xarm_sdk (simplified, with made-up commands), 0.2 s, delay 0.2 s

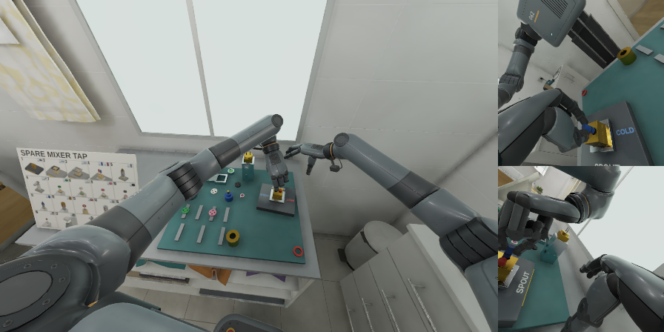R 710 -47 113, 14 30 -94, 38 86 33, 96, tips 17 -13 122, 29 106 123, 6 107 125, -18 107 121. L 571 22 101, 0 -27 -96, 90 43 -12, 0, tips 16 -36 123, 24 -57 124, 6 -45 63, -14 -43 57. Base. Head 15 43. Camera 131 21 598, 71 19 -68, 26 -97 0
right.set_servo_cartesian([709.5, -46.8, 113.4, 160.5, 0.3, 155.9])
right.set_gripper_position(850)
right.move_thumb(16.9, -12.7, 121.9)
right.move_index(29.1, 106.0, 123.5)
right.move_middle(5.6, 107.0, 124.6)
right.move_ring(-18.0, 106.9, 121.0)
left.set_servo_cartesian([571.2, 21.8, 101.1, -172.9, 13.9, 117.3])
left.set_gripper_position(0)
left.move_thumb(16.2, -35.7, 122.7)
left.move_index(24.4, -56.9, 124.4)
left.move_middle(5.6, -44.8, 63.2)
left.move_ring(-13.5, -42.7, 56.8)
base.move(0.0, 0.0, 0.0)
head.move(14.8, 42.6)

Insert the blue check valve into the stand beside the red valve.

right.set_servo_cartesian([709.6, -46.8, 113.4, 160.5, 0.3, 155.9])
right.move_thumb(16.8, -12.6, 122.0)
right.move_index(29.1, 105.9, 123.5)
right.move_middle(5.6, 106.9, 124.6)
right.move_ring(-18.0, 106.8, 121.1)
left.set_servo_cartesian([571.5, 21.7, 92.4, -172.9, 13.9, 117.3])
left.set_gripper_position(3)
left.move_thumb(19.7, -46.6, 119.1)
left.move_index(23.4, -46.8, 120.4)
left.move_middle(5.6, -44.9, 63.1)
left.move_ring(-13.4, -42.3, 56.8)
